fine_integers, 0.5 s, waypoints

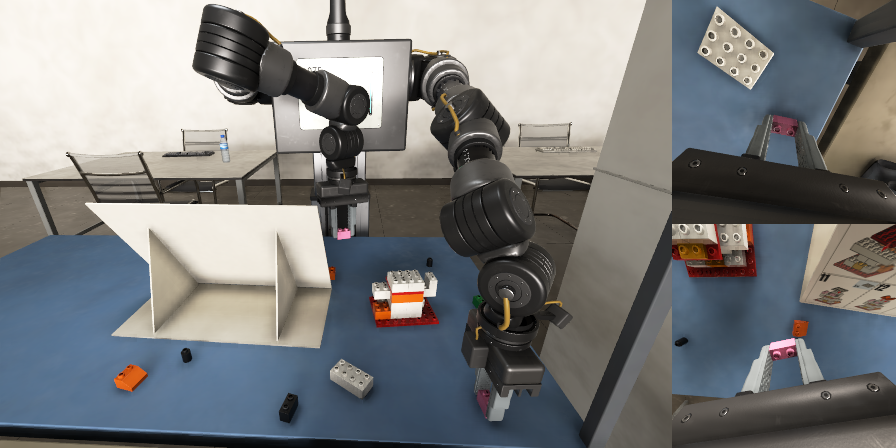R 309 -4 132, 1 0 -100, 26 -97 0, 31. L 676 193 20, 0 0 -100, 100 -1 0, 30. Base. Camera 996 -26 436, -92 1 -38, 2 100 -2
30909,-433,13196,-31151,-4061,-118,3091,67553,19283,2009,-22270,-22108,-22,3029,0,0,0

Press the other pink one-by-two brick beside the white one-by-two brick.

30909,-429,13200,-31149,-4061,-119,37,65997,19323,11526,-22217,-22155,-27,0,-1,0,-2
